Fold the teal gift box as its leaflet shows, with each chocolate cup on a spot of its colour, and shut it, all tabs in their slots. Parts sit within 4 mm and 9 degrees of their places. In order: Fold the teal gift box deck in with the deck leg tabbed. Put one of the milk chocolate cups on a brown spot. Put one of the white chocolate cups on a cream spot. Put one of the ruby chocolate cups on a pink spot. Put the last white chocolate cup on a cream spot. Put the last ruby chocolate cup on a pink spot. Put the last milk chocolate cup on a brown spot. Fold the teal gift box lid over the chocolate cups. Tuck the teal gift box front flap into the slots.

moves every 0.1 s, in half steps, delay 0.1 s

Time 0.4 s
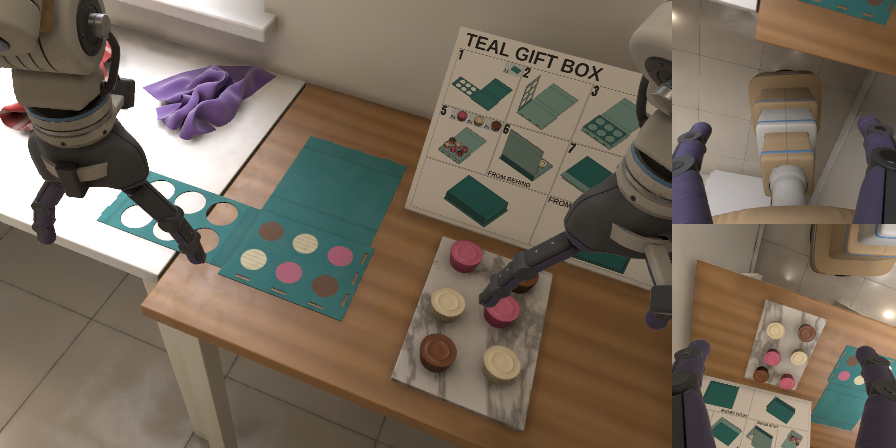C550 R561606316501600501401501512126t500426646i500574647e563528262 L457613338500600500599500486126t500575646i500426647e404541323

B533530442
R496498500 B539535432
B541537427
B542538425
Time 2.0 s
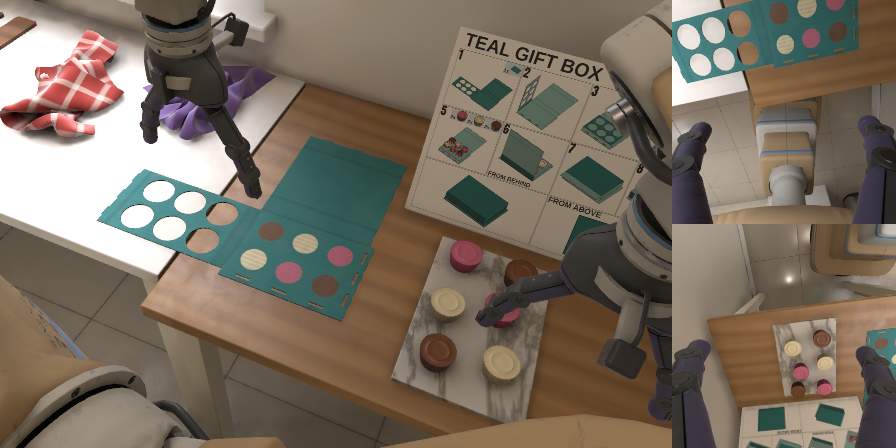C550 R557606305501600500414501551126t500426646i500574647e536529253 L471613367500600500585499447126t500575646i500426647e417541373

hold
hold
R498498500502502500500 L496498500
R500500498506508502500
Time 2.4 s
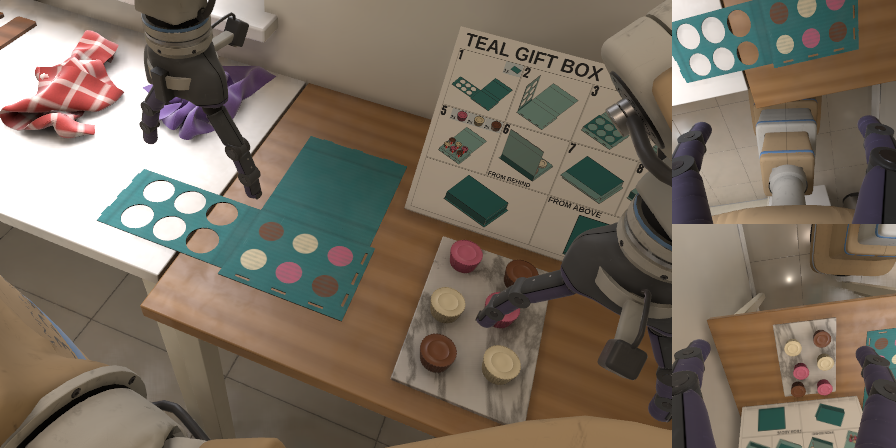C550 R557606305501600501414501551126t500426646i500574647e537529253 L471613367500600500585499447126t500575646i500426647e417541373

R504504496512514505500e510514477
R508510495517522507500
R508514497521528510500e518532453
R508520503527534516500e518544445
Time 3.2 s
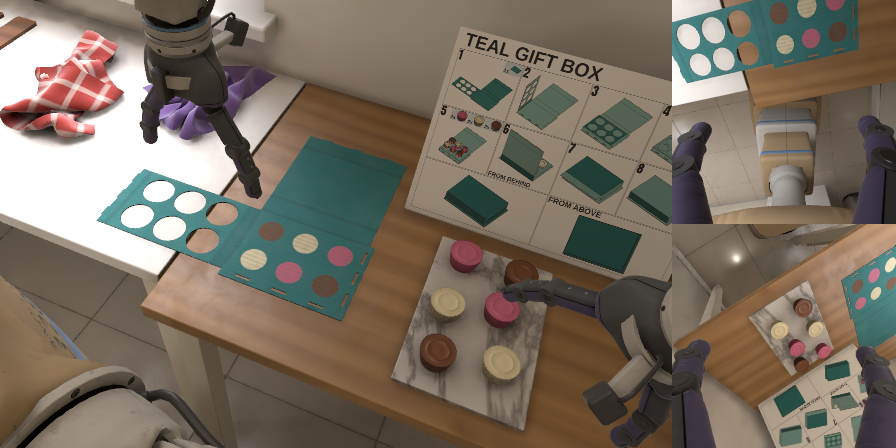C550 R559615309486591538447461575126t500426646i500574647e544547232 L471613367501600500585499447126t500575646i500426647e417541373

R462526571542540548500e531620462
R447516590544536558500e532632478
R436504603541532565500e530636502
R435500609532528571500e528638528
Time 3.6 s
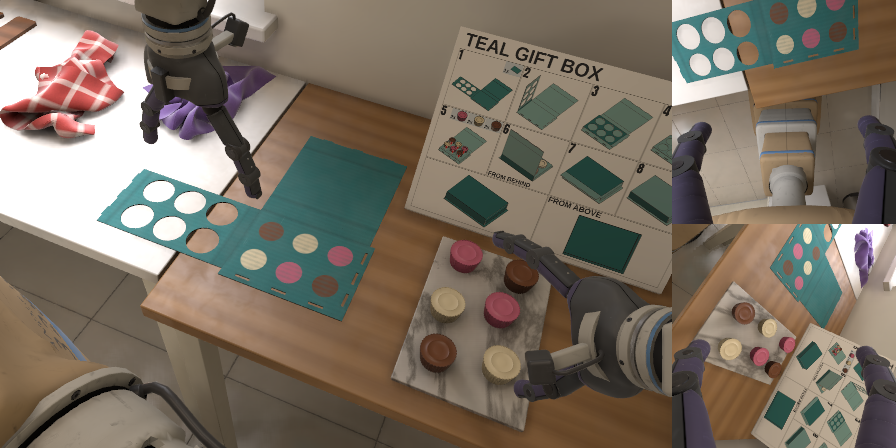C550 R549619327468567567490427568126t500426646i500574647e550573227 L471613367501600500585499447126t500575646i500426647e417541373

R447508606518524574500e527634558
R458526603500518572500e521618584
R449538606486510569500e519596610
R429542611477502564500e514574630
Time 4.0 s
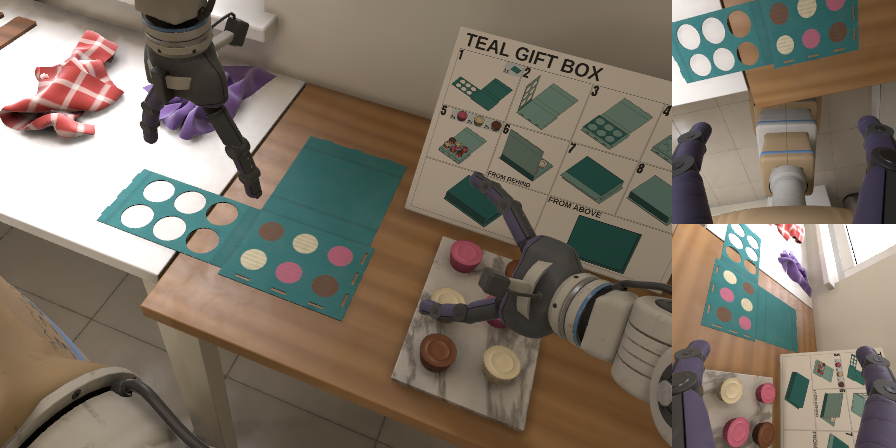C550 R538623350449543575537433564126t500426646i500574647e555597244 L471613367500600500585499447126t500575646i500426647e417541373

R407536609470494554500e505548639
R392528602467488541500e496526646
R382522593462484529500e488502652
R383518581459482517500e478480647
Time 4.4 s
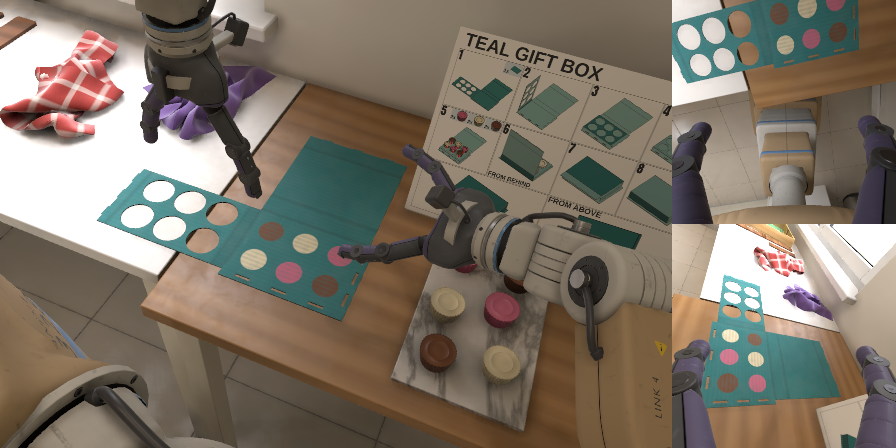C550 R517629371430539560548464580126t500426646i500574647e555604273 L471613367500600500585499447126t500575646i500426647e417541373

R390514567459482505500e469464638
R404510550464486495500e465456616
R419506538467490489500e462448601
R435506531469494485500e459444587
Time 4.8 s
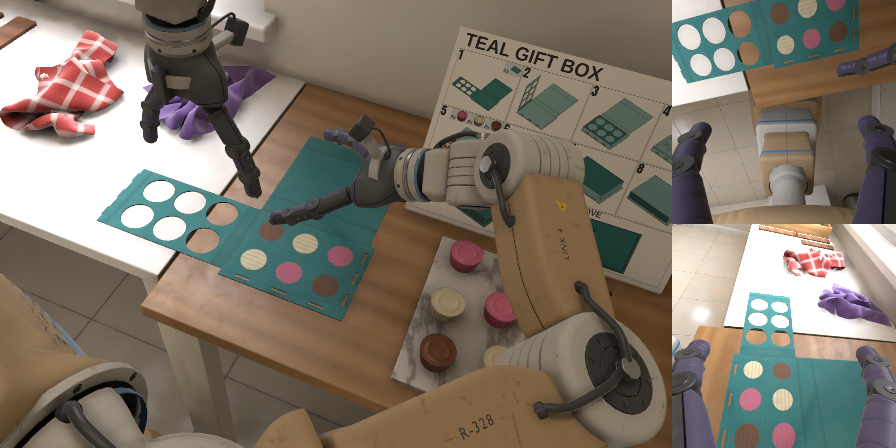C550 R497633382424553539539487591126t500426646i500574647e548595298 L471613367500600500585500447126t500575646i500426647e417541373

R450504524475496482500e460448573
R463502517481498482500e465454557
R475500512485500485500
R483498509489500487500
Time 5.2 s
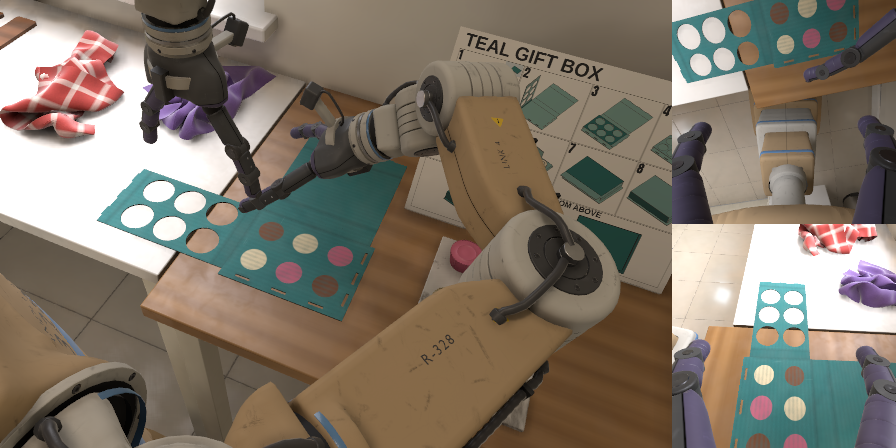C550 R490634386430566529536498593126t500426646i500574647e541586310 L471613367500600500585499447126t500575646i500426647e417541373

R490498503495500492500
R492498499
hold
hold
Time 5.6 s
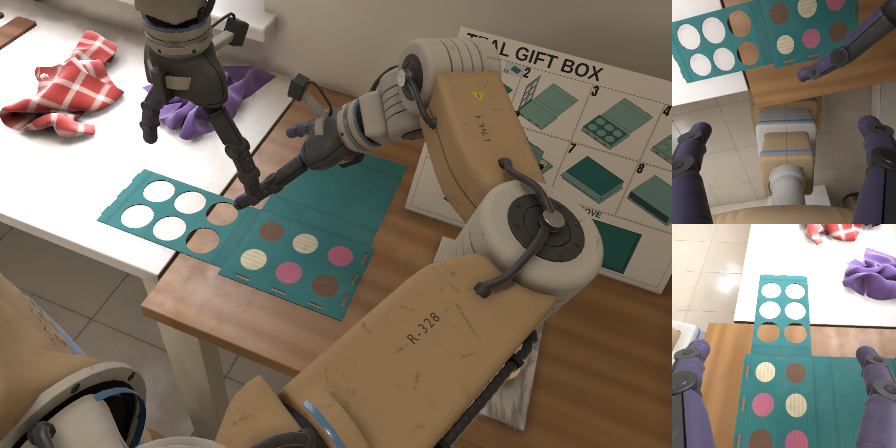C550 R489634387433569527536499593126t500426646i500574647e539584312 L471613367500600500585499447126t500575646i500426647e417541373

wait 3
R494496498
hold
hold
R496496498
R496504498e493514507 L496506500e502508500
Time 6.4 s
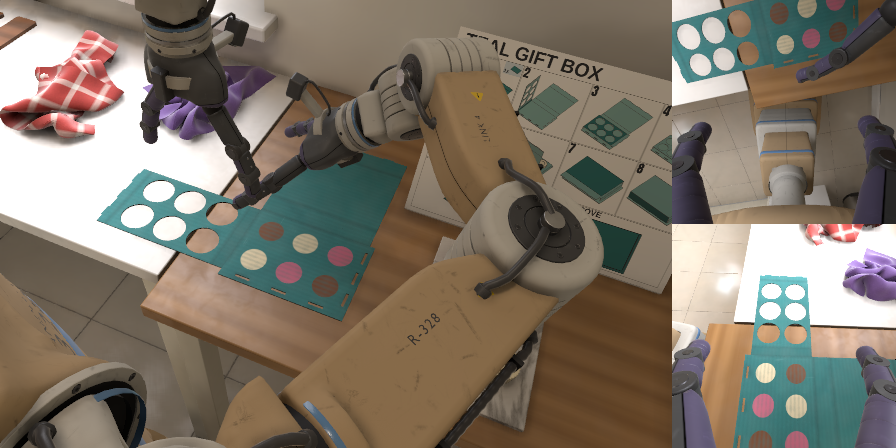C550 R488634387433569527536499593126t500426646i500574647e539584312 L471613367500600500585499447126t500575646i500426647e417541373

R496518498e487542513 L496520500e502522500
R496536498e483566517 L496536500e502536502
R496544498498500500500e483572517 L496544500e502544502
R496538498e485564515 L496538498e500542500
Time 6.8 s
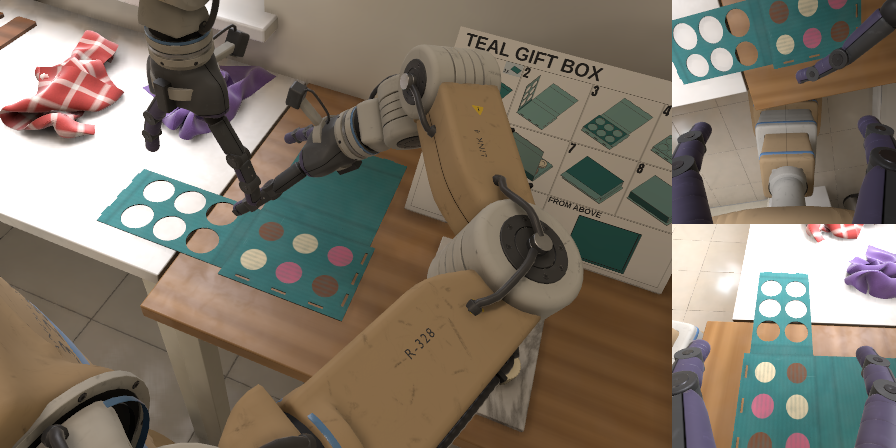C550 R488640387433569527536499593126t500426646i500574647e537596314 L471619367500600500585499447126t500575646i500426647e417547373

R496524498e487548513 L496524498e500530498
Re487524511
hold
hold
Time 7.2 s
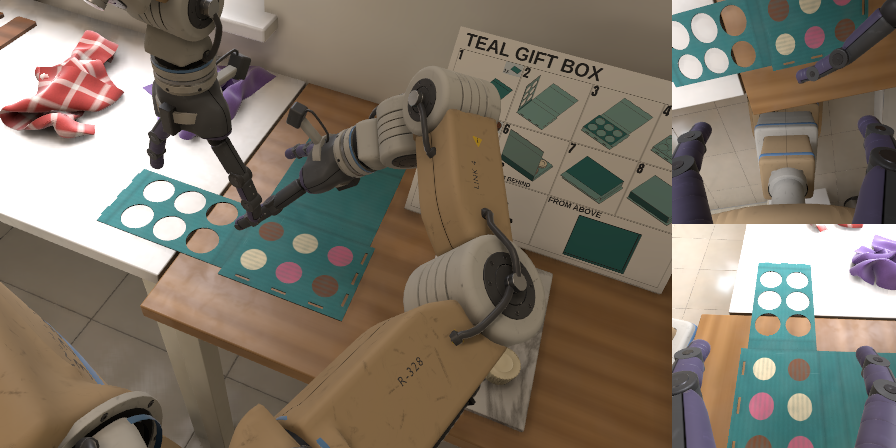C550 R488644387433569527536499593126t500426646i500574647e536603316 L471623367501600500585499447126t500575646i500426647e417550373

hold
hold
hold
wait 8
R498512498t500505500i500495500 L485510513500484500500t500499501i500502501e489502515
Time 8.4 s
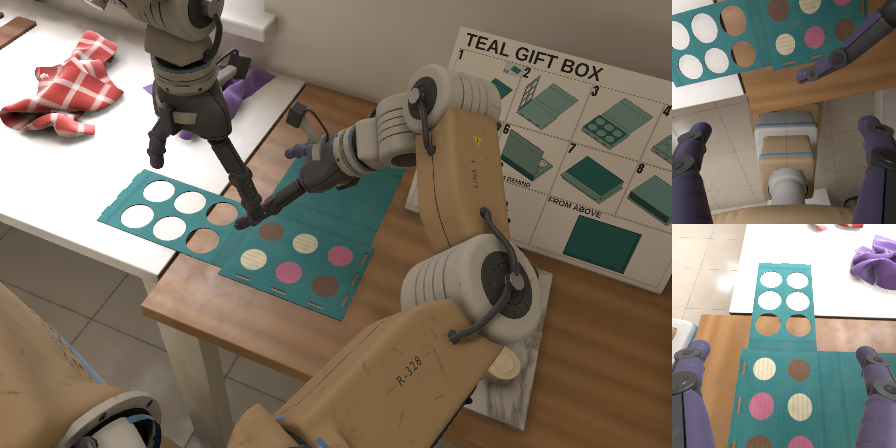C550 R488644387433569526536499593126t500426646i500574647e536603316 L471623367500600500585499447126t500575646i500426647e417550373

R498528498t500511500i500489500e502506496 L474522528500464500500t500492503i500511504e476500530
R496538500t500512500i500489500e504508494 L460534543500448500500t500496500i500505500e467500541
R494538502502500498500t500510500i500489500e502508496 L454542552500438500500t500490499i500509499e460502545
R494542500t500507500i500489500e500510498 L449546556500434500500t500493498i500506498e458506545
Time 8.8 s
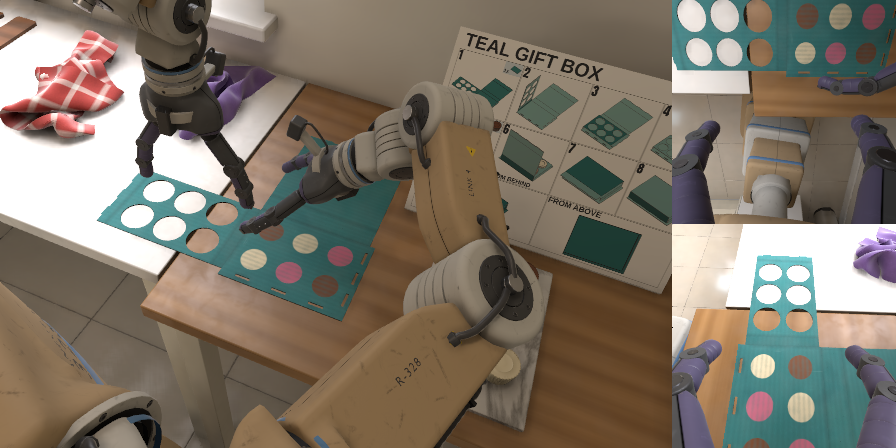C550 R488651387433569527536499593105t500439646i500561647e536605315 L465630375500600500597500477116t500568647i500435648e410550381

R494548500t500505500i500489500e498512498 L447548558500430500500t500492499i500508499e458518551
R496558498t500505500i500489500 L445546558500430500500t500493499i500510499e459530555
R498564498t500506500i500489500 L447546558500430500500t500493500i500510500e460536553
R498554498t500507500i500489500 L451546556500430500500t500493500i500511500
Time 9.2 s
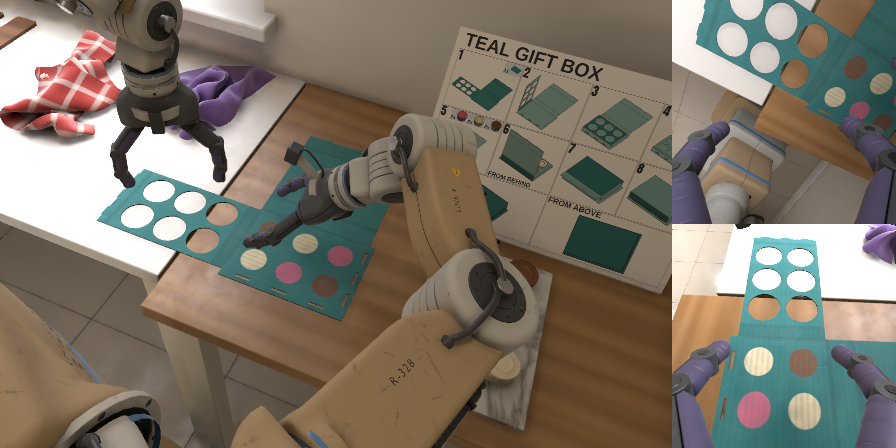C550 R488664387433569527535498593085t500446646i500548647e536609314 L454640388500600500596500527094t500557646i500446647e401555391

R498540498t500508500i500490500 L451546556502430500500t500493500i500512497
R498522496t500508500i500496500 L451548556502430500500t500493500i500511494
Rt500508500i500497500 L452548554502432500500t500493500i500513487
Rt500508500 L450552554500430500500t500493498i500512487
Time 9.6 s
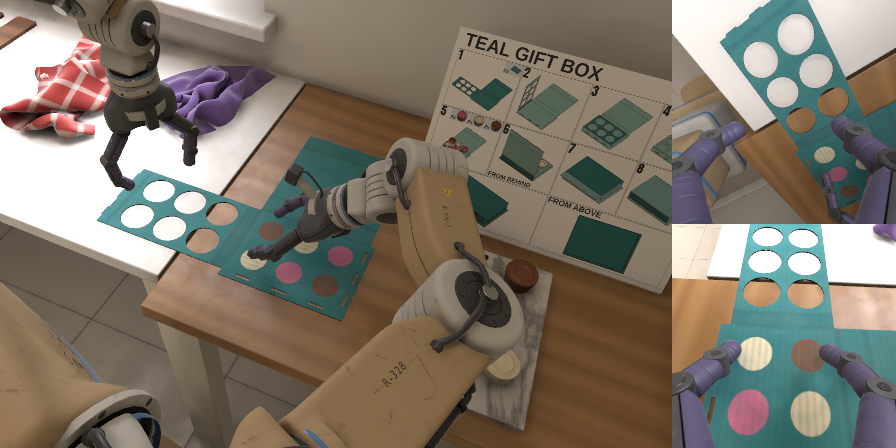C550 R488669387433569527536498593067t500456646i500540647e535612314 L444651400500600500572500570070t500548646i500462640e393563400

Rt500499500i500493499 L452558552500432500500t500492494i500511490
Rt500509498i500480496 L461568541502446500500t500492491i500510495
Rt500505499i500494499 L474574526502466500500t500489488i500509498
Rt500502500i500506501 L489566511502484500500t500489490i500505500
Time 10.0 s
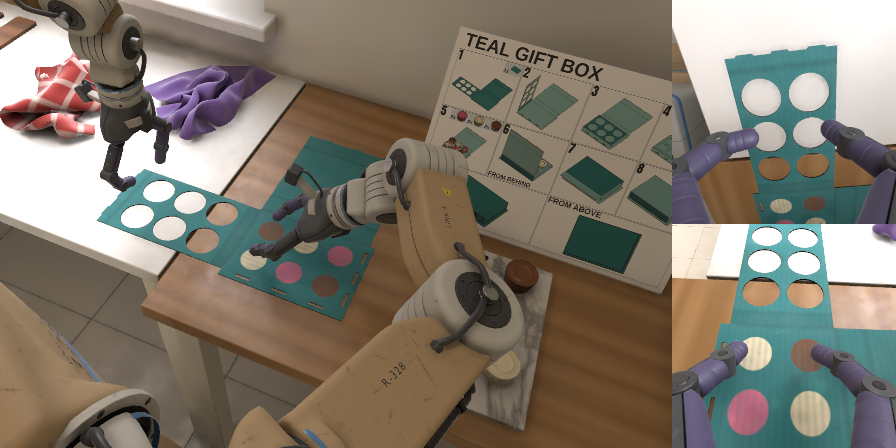C550 R488669387433569527536498593046t500464645i500526645e535612314 L436665409500600500540500592045t500536637i500475630e387574406

L496548502t500491493i500505500
L498524496t500494497i500504500
Lt500495499
L500498496500500498500t500496500
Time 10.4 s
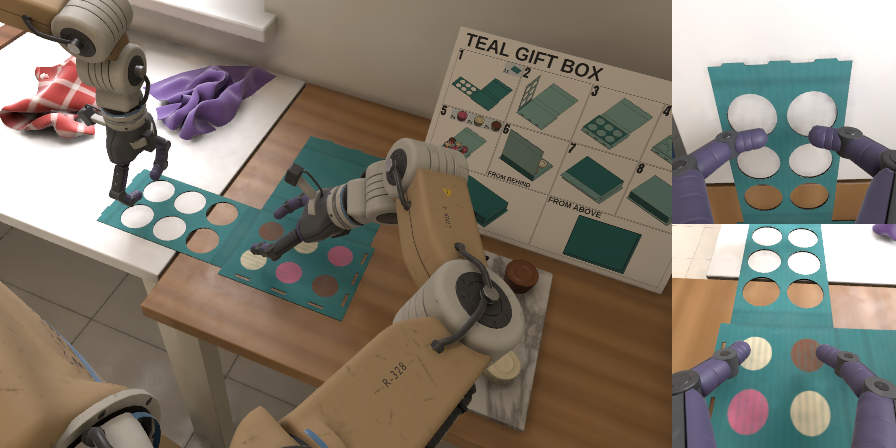C550 R488669387433569527536498593059t500462646i500537647e535612314 L436672409500600501538499592030t500526630i500480630e388579406

Lt500495499i500502499
Lt500492497i500508496
Lt500496500i500500501
L498494498t500498500i500505499
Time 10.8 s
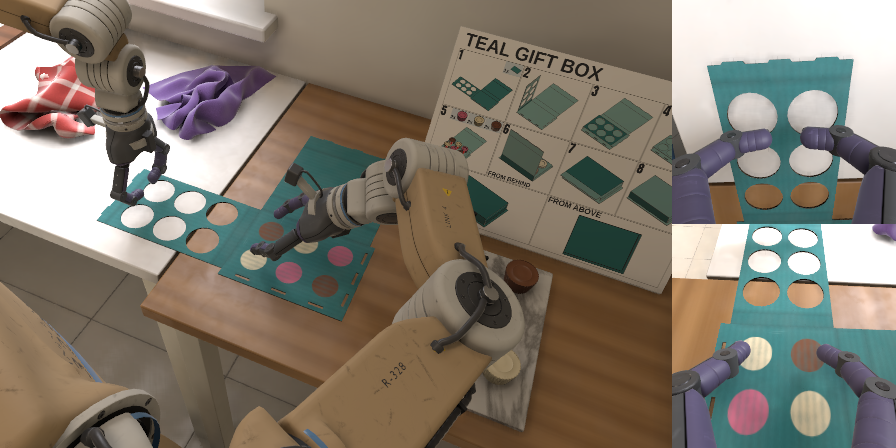C550 R488669387433569527536498593059t500462646i500537647e535612314 L436672409500600501538499592018t500519628i500485628e387579407

Lt500501502i500496502
Li500497501
hold
hold
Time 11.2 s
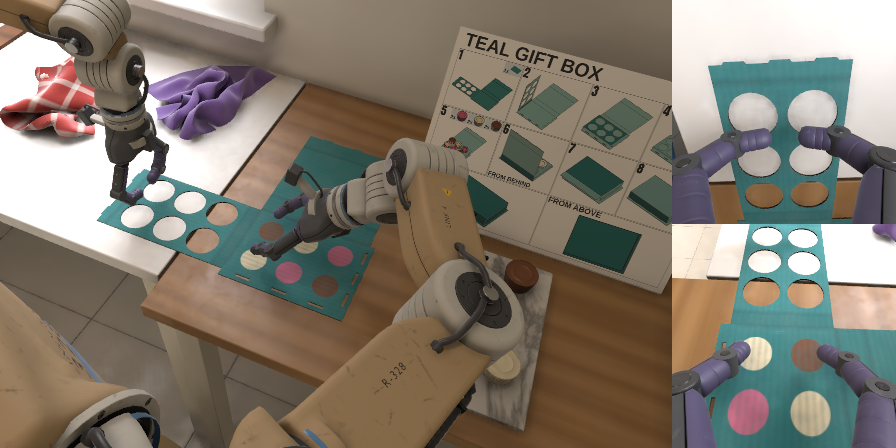C550 R488669387433569527536498593059t500462646i500537647e535612314 L436672409500600501538499592021t500520630i500482630e387578407

R490514497 L496514496
R482530501 L494532496
R484540501 L494542498
R490538499 L498536500
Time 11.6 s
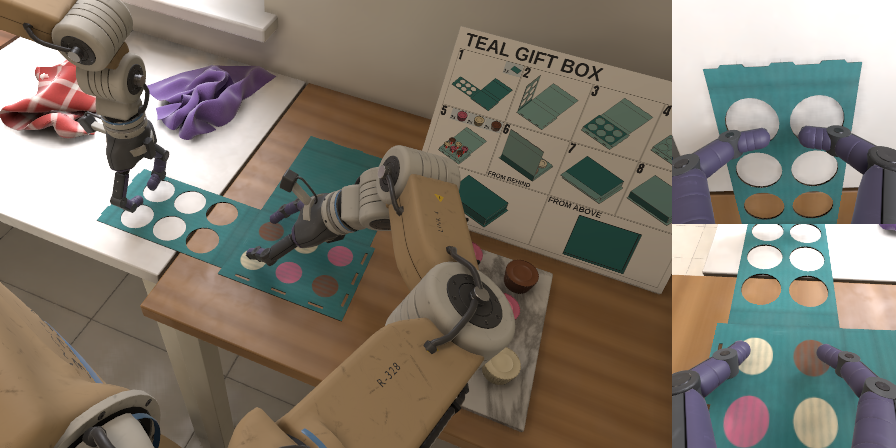C550 R485675388433569527535498593059t500462646i500537647e532614315 L435677409500600501538499593022t500520630i500481630e388582407

R496526496 L498522500
L498506498
Ri500501500
Lt500494500i500505500
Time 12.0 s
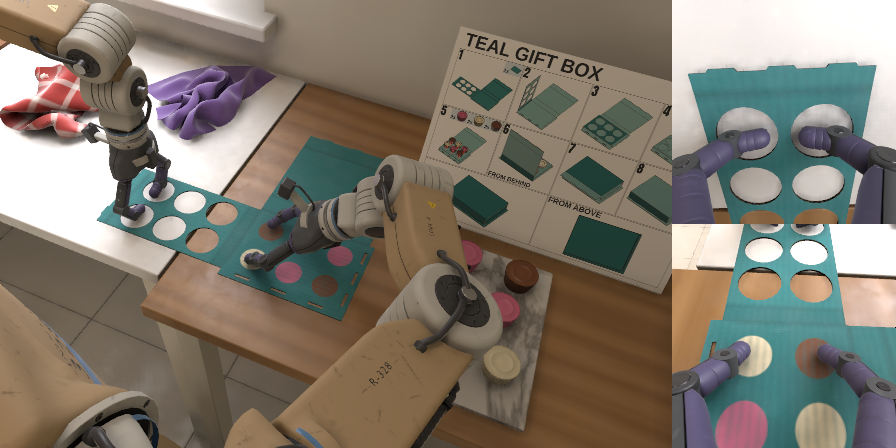C550 R485677388432568527536498593059t500462646i500538647e531615315 L435680409500600501538499592022t500520630i500481630e388584407

hold
hold
Lt500497501i500504501
Li500504501
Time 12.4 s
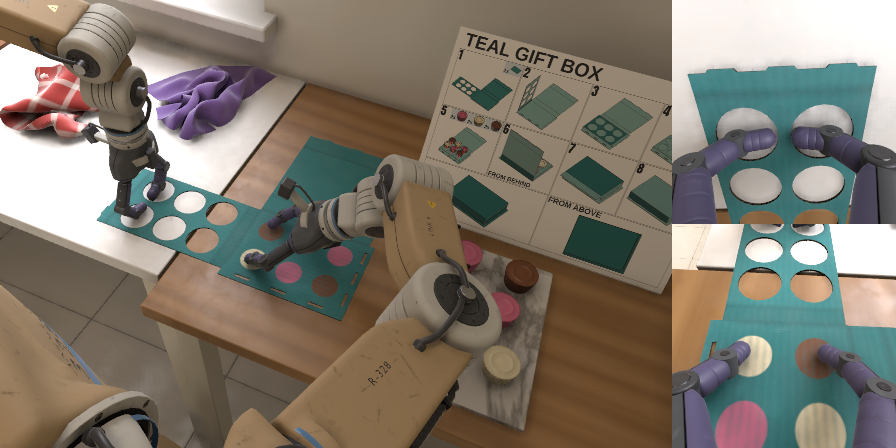C550 R485677388432568527535498594059t500462646i500538646e531615316 L435680409500600501538499592011t500514630i500486630e388584407

Lt500498501i500504501
Rt500499501 Lt500497500i500505500
Lt500501500i500501500
Lt500498498i500505497
Lt500495496i500509494
R498512496 L500498500t500493495i500512493
Rt500498500 L500496500t500493496e506494496
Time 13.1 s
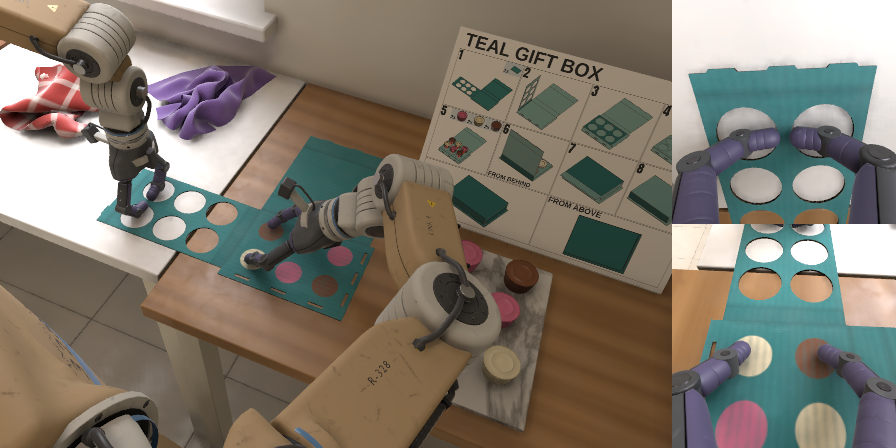C550 R485677388432568527535499594059t500462646i500538646e531615316 L435680409500600501538499592007t500512630i500489630e388584407

L500494500
Ri500501501 L500492500
L500490500t500494497i500510495
Rt500499501i500502501 L500490500t500495497i500509495
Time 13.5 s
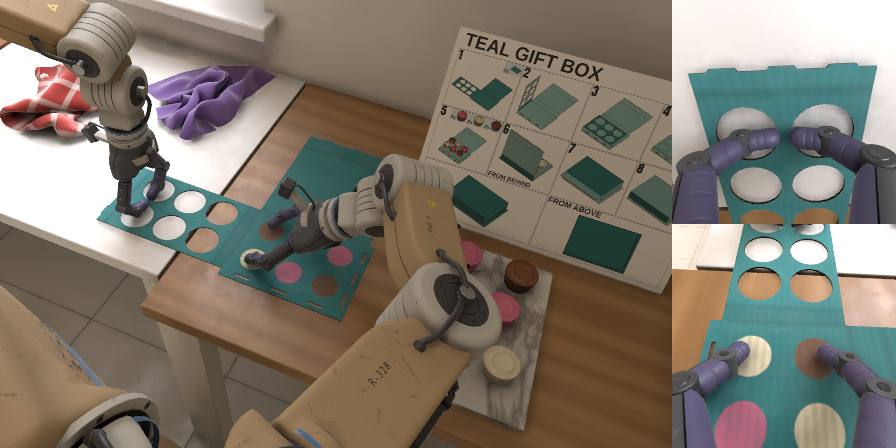C550 R485677388432568527535498593059t500461646i500537646e531615316 L435680409500600501538499592007t500512630i500489630e388583407

L500490500t500494496i500511494
L498490498t500493496i500512493
L498486498
L498482498t500494496i500511494
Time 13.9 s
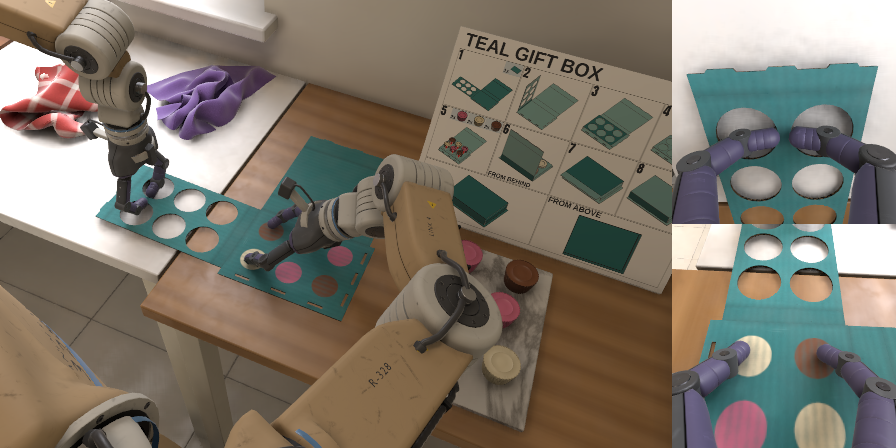C550 R485677388432568527536498593059t500461646i500537647e531615316 L435678409501600501538499592007t500512630i500489631e388582407

Ri500503501 L502472498t500496498i500507496
L506460496500500502500t500497498i500506497
L513444493
L521432490502500502500i500507496
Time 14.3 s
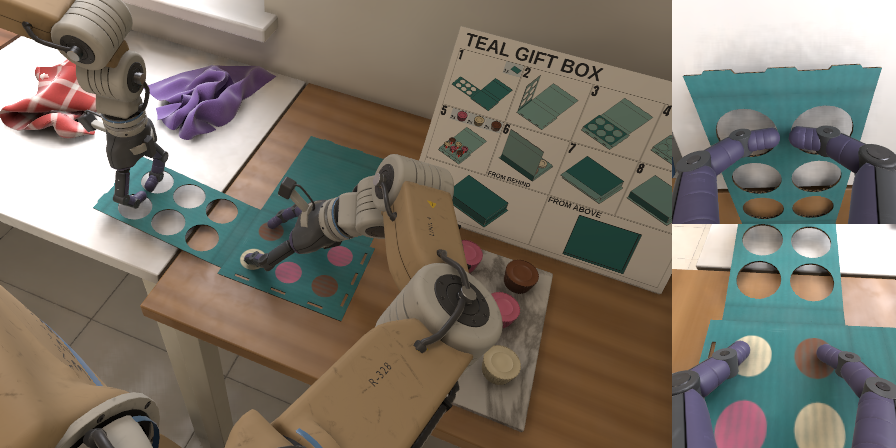C550 R485677388432568527536498593059t500461646i500537647e531615316 L436672409500600501538499593006t500512630i500489631e389577406

L529428486504500506500t500496497i500508495e538450475
L538426481503500510500t500495497i500509495e559442461
L546430478505500514500t500494496i500511494e579440444
Ri500504501 L550434476507500517500t500493496i500512493e588448431
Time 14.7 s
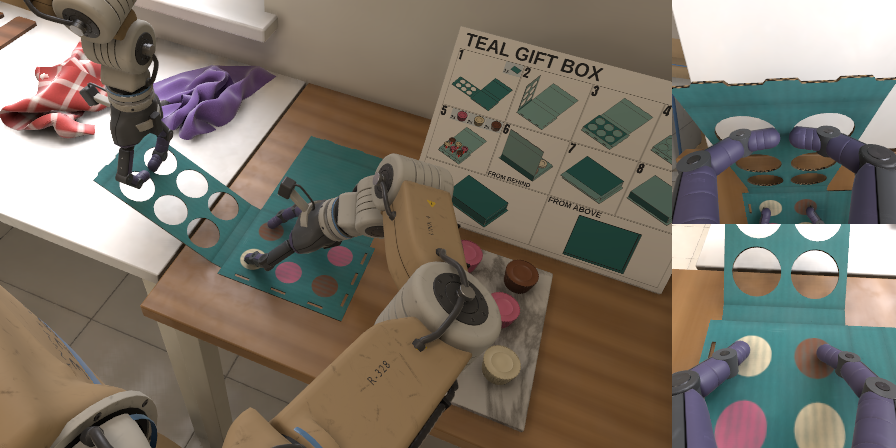C550 R485677388432568527536498593059t500461646i500537647e531615316 L442657407494600503538499593006t500512630i500489630e398566399

L544444477507502515500e580460432
L530458482505500512500t500495498i500508496e559476445
L513476491i500507497e535488467
Ri500504500 L502490496t500498503i500500504
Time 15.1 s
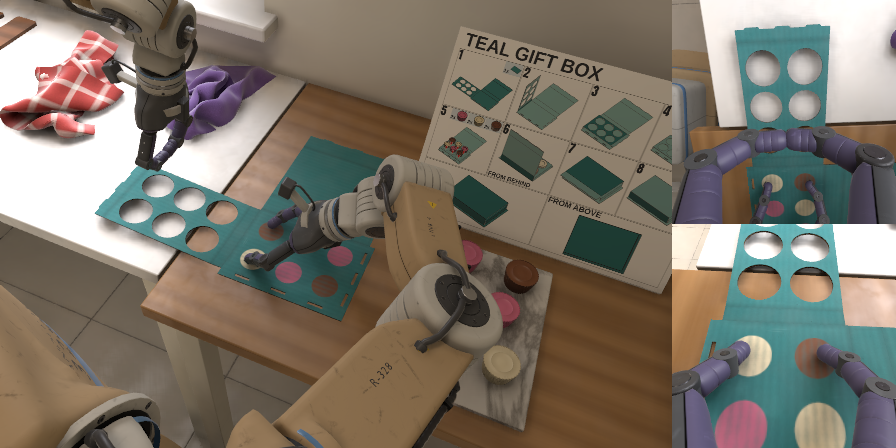C550 R485677388432568527536498593059t500462646i500538647e531615316 L450647403484599507538499593000t500508628i500496627e410559388

hold
L498498500t500497501
L496502500t500499499i500502499
L486514505498502496500t500501498i500501498
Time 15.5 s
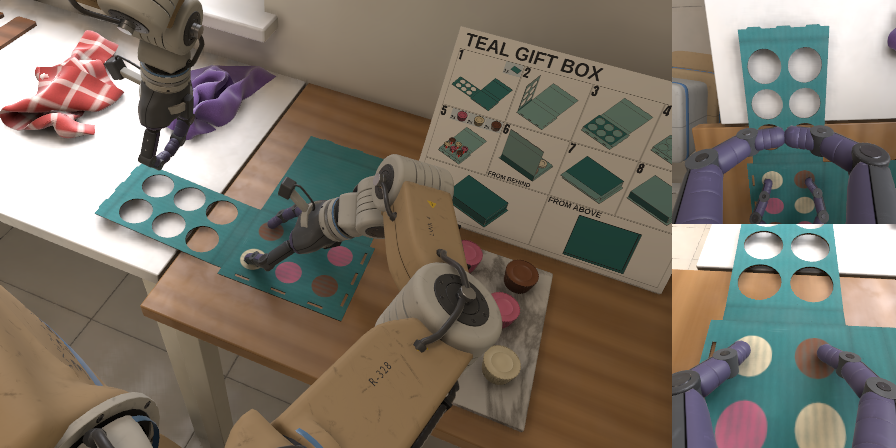C550 R485677388432568527535499594059t500462646i500538646e531615316 L450647403484598507538499593000t500507631i500494632e410559388

Rt500498500 L471530510497502492500t500503499i500497499
L455548516495500488500t500508500i500491500
L444562522493500483500t500505500i500493500
Ri500504501 L440568521491500481500t500508500i500490500
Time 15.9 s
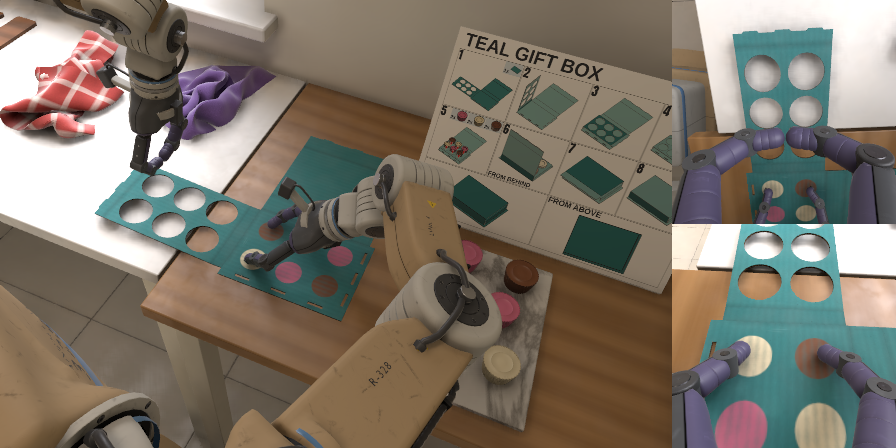C550 R485677388432568527535498593059t500462646i500538646e531615316 L443655406490599505538499592007t500513630i500489630e398564398

L448564518493500483500
L467558509497500490500
L486554505
Rt500498501 L496548502
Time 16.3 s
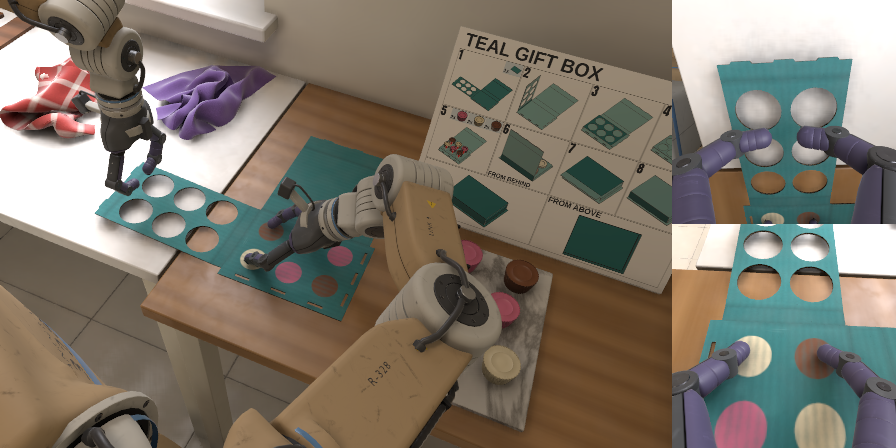C550 R485677388432568527536498593059t500461646i500538646e531615316 L435668409500600501539499592021t500519630i500482630e389572405

L500548500
Ri500505501 L500546498
L500540498
L500524500
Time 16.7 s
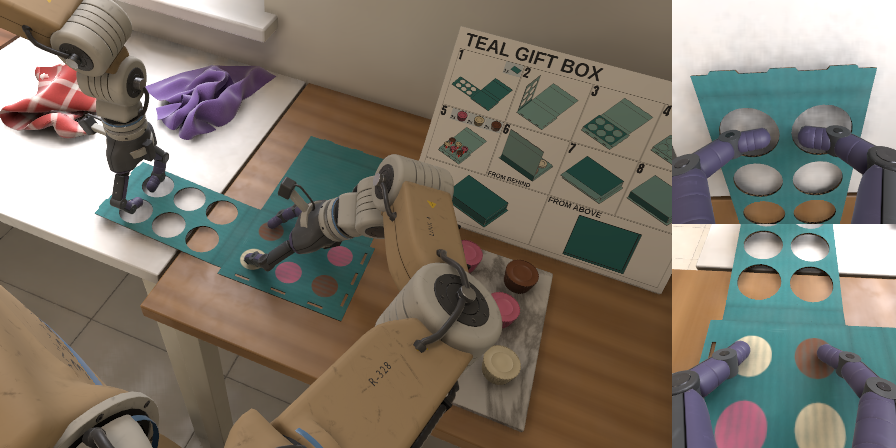C550 R485677388432568527536498593059t500462646i500538646e531615316 L435679409500600501538500592021t500519630i500481630e391579406

hold
hold
Lt500495501i500504501
hold
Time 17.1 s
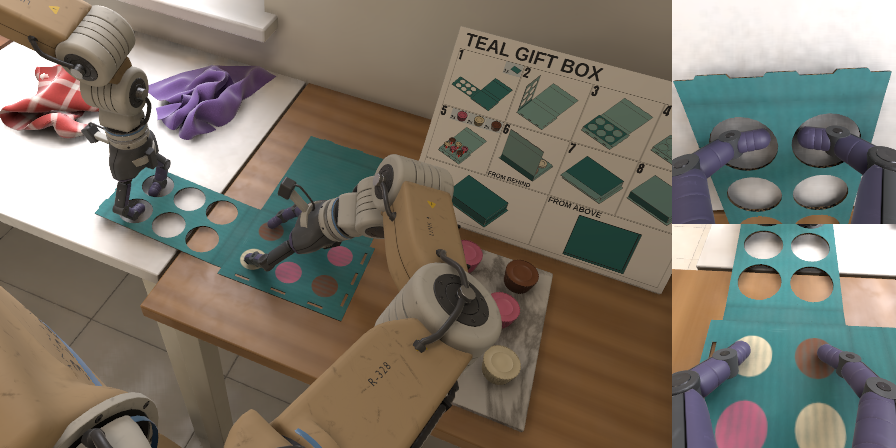C550 R485677388432568527536498593059t500462646i500538647e531615316 L435680409500600501538499592019t500518629i500482630e391579406

Li500504501
Lt500498501i500504501
Lt500498501i500504501
Lt500498501i500504501
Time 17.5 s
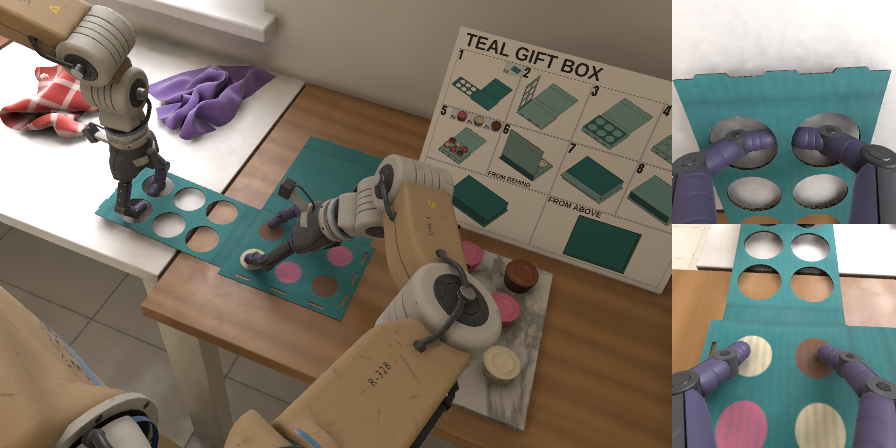C550 R485677388432568527536498593059t500462646i500538647e531615316 L435680409500600501538499592009t500513630i500487630e391579406

Lt500497501i500504501
L498498498t500497501i500504501
R498514496t500497501 L498484496t500497500i500504500
R498516498i500505501 L500466496t500496500i500505500e502476494
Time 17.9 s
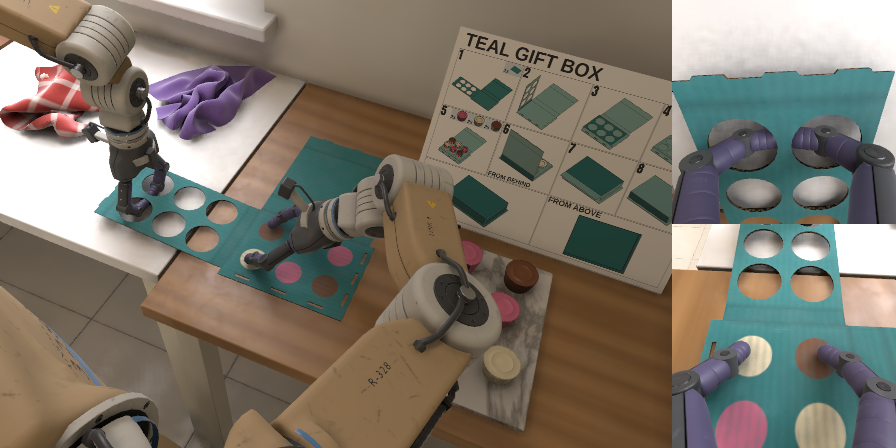C550 R485677388432568527536498593059t500461646i500538647e531615316 L435679409500600501538499592001t500510630i500492631e391579406

L506448496t500496500i500504500e501462492
R498518496 L510438497t500496500
L514430495t500498498i500505497
Ri500507501 L517426491500500504500t500494496i500510494
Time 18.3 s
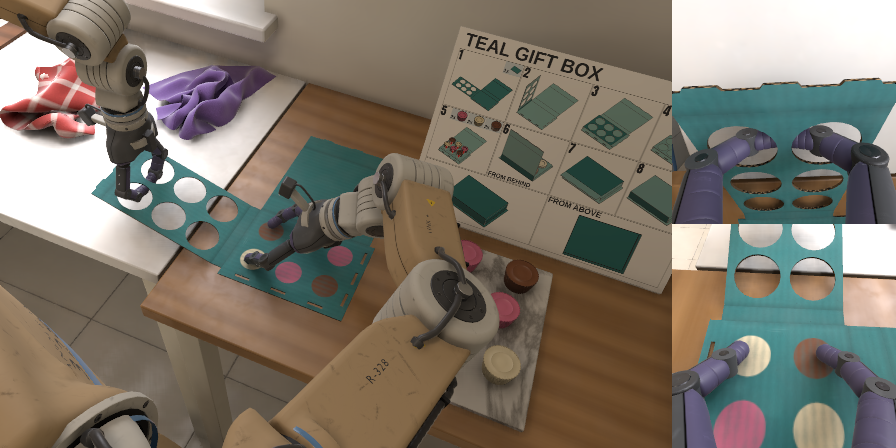C550 R485677388432568527535499594059t500461646i500537647e530614316 L437668409500600501538499592000t500507631i500494631e390570404

Rt500499500 L525428488501500508500t500492494i500514491
L531432484503500510500t500493495i500511493
L531442484503500510500t500493495i500512493
Ri500508501 L527454488503500508500
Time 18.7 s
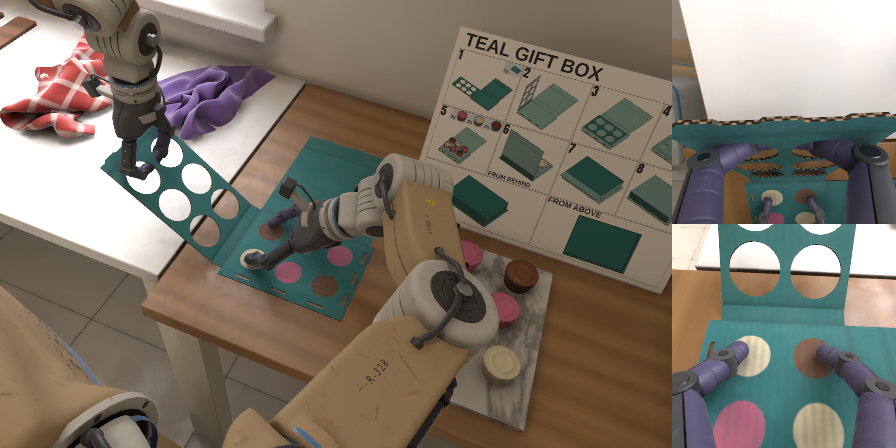C550 R485677388432568527536498593060t500460646i500537646e531615316 L443654406494600503539500592000t500507630i500496630e397563398

L515472493
Rt500500501 Lt500492495i500512492
Ri500509501 L496494500
hold
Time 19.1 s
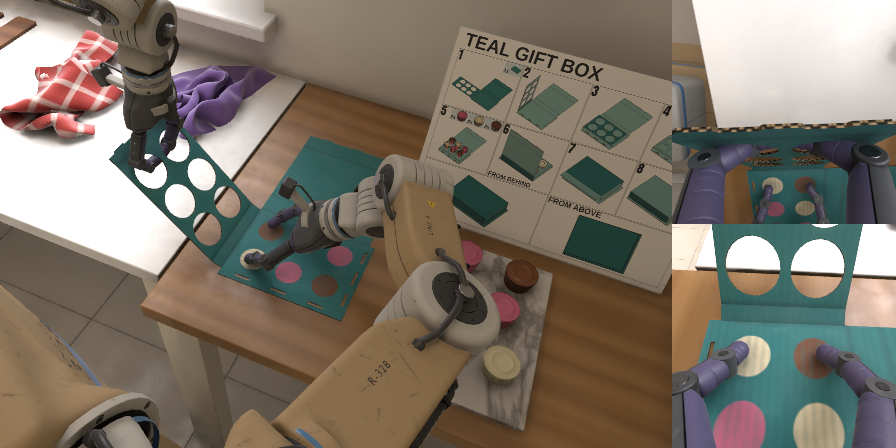C550 R485677388432568527536498593059t500461646i500537646e531615316 L445651405492600504539500592000t500507631i500496631e401561395

L494498502t500490493i500515490
R498518496498502496500i500509501 L488512505t500485489i500521484
L479528508498500496500t500485488i500522482
Rt500500501i500509501 L471544510497500490500t500490492i500515488
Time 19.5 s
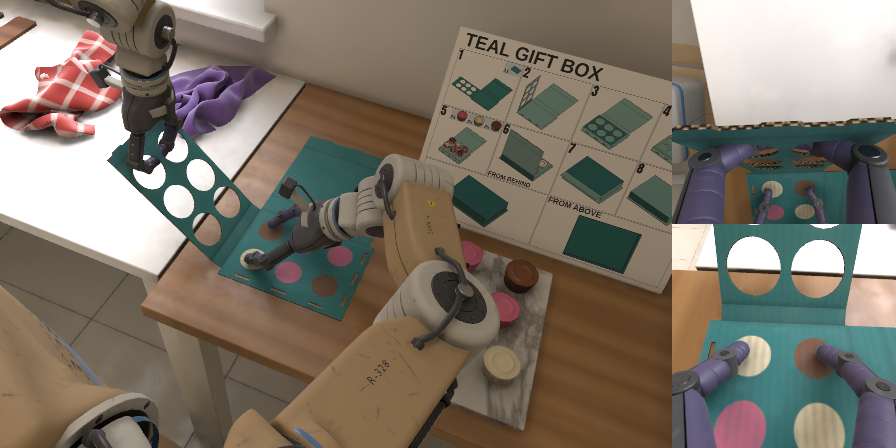C550 R485677388432568527536499593059t500461646i500537647e530615316 L443654406492600504539500592000t500506630i500496630e399563397

L467554513495500486500t500498497i500504496
R498518496t500501500i500510501 L471548512495500488500t500514501i500485500
R498514496 L481530507t500515502i500483501e477516514
R502500494 L490496503500496498500i500485501
